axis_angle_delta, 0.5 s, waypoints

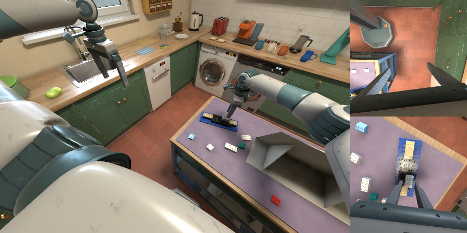R 721 -6 954, -1 0 -100, 99 16 -1, 42. L 401 544 1204, 0 0 -100, 0 100 0, 128. Base. Camera 122 43 1529, 54 32 -78, 51 -86 0

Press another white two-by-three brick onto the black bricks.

right position: 0.8 -2.0 0.1; rotation: 0.05 -0.08 -1.00 3.8
left position: -0.1 0.0 0.0; rotation: 0.64 -0.75 -0.15 0.1
base: -0.7 -2.4 3.1
